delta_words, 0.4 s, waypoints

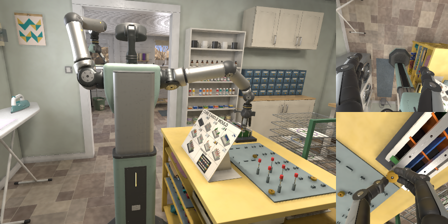R 574 485 1382, 0 100 0, 50 0 87, 16, tips 0 -16 144, 23 13 146, 0 18 147, -23 87 142. L -540 70 1549, 0 100 0, 97 0 23, 126, tips 0 76 145, 23 -74 147, 0 -74 147, -23 -74 147. Base. Camera 1432, 1 26 96, 100 -3 0

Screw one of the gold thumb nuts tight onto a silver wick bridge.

R left 5 near 3 cw 45 close 15t500508497i500495499m500490497r500503498 L near 1 B500500500
